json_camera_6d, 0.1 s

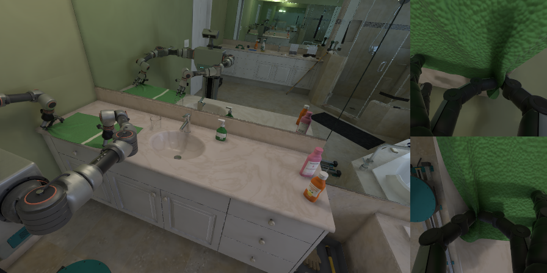R -613 62 1196, -23 76 61, 35 -52 78, 1, tips 0 -12 143, 23 78 145, 0 6 142, -23 87 141. L -1116 -75 1325, -46 64 62, -18 62 -77, 0, tips 0 35 144, 23 -79 144, 0 18 135, -23 -77 145. Base. Camera 795, 7 -82 -57
{"right": {"position": [-0.613, 0.062, 1.196], "rotation": [-0.908, -0.393, 0.144, 0.349, -0.522, 0.778], "gripper": 0.001, "thumb": [0.000, -0.012, 0.143], "index": [0.023, 0.078, 0.145], "middle": [0.000, 0.006, 0.142], "ring": [-0.023, 0.087, 0.141]}, "left": {"position": [-1.116, -0.075, 1.325], "rotation": [0.872, 0.461, 0.167, -0.179, 0.617, -0.766], "gripper": 0.000, "thumb": [0.000, 0.035, 0.144], "index": [0.023, -0.079, 0.144], "middle": [0.000, 0.018, 0.135], "ring": [-0.023, -0.077, 0.145]}, "base": [0.000, 0.000, 0.000]}

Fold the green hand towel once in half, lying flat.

{"right": {"position": [-0.613, 0.063, 1.199], "rotation": [-0.908, -0.392, 0.145, 0.349, -0.520, 0.780], "gripper": 0.000, "thumb": [0.000, 0.012, 0.129], "index": [0.023, 0.078, 0.145], "middle": [0.000, -0.025, 0.122], "ring": [-0.023, 0.087, 0.141]}, "left": {"position": [-1.116, -0.076, 1.332], "rotation": [0.873, 0.457, 0.170, -0.182, 0.628, -0.756], "gripper": 0.000, "thumb": [0.000, 0.003, 0.134], "index": [0.023, -0.078, 0.145], "middle": [0.000, 0.033, 0.121], "ring": [-0.023, -0.077, 0.145]}, "base": [0.000, 0.000, 0.000]}
